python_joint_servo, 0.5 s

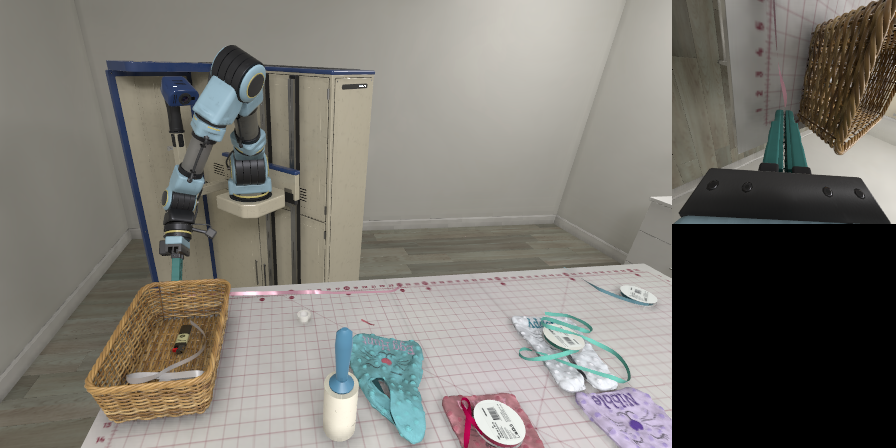R joints 36 38 -46 144 127 52 -55, 345 -543 947, 45 -44 -78, 55 -54 63, 2. Torso joints 730. Camera 1071 -896 1482, -52 74 -42, 81 59 3
arm.servo_j([0.625, 0.672, -0.804, 2.508, 2.210, 0.907, -0.964])
arm.gripper.move(0.002)
torso.move(0.730)

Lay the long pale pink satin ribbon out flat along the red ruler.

arm.servo_j([0.652, 0.711, -0.797, 2.507, 2.233, 0.955, -0.995])
arm.gripper.move(0.003)
